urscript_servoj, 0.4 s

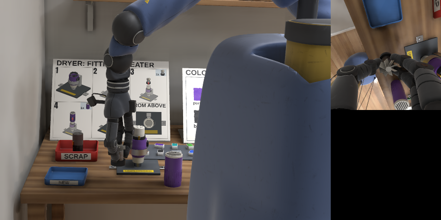R joints 131 -6 -116 111 -50 26 -117, 556 224 96, 4 -3 -100, 81 -58 5, 17, tips 0 -20 176, 15 20 178, -15 20 178. Torso joints 529. Camera -844 617 584, 91 -34 -24, -34 -94 4
servoj([2.2843, -0.1112, -2.0282, 1.9361, -0.8697, 0.4567, -2.0485])
rq_move(227)
set_thumb([0.000, -0.020, 0.176])
set_index([0.015, 0.020, 0.178])
set_middle([-0.015, 0.020, 0.178])
set_torso([0.529])

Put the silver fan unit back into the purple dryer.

servoj([2.3406, -0.0457, -2.0449, 1.9070, -0.8947, 0.5367, -2.1426])
rq_move(252)
set_thumb([0.000, -0.010, 0.172])
set_index([0.015, 0.013, 0.175])
set_middle([-0.015, 0.012, 0.175])
